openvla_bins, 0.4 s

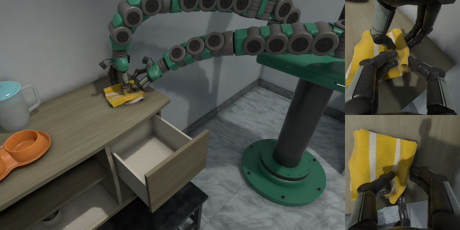R -229 -126 1063, -15 75 65, -67 -56 49, 30, tips 0 -24 145, 12 23 147, -12 23 146. L -178 -136 1074, -87 44 23, -21 -74 63, 18, tips 0 17 144, 12 -18 145, -12 -17 146. Camera 1407, -2 -77 -64

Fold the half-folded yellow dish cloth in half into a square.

128 114 113 127 130 131 85 128 124 128 128 133 128 128 133 128 145 110 114 128 128 128 87 128 140 129 128 116 129 128 115 129
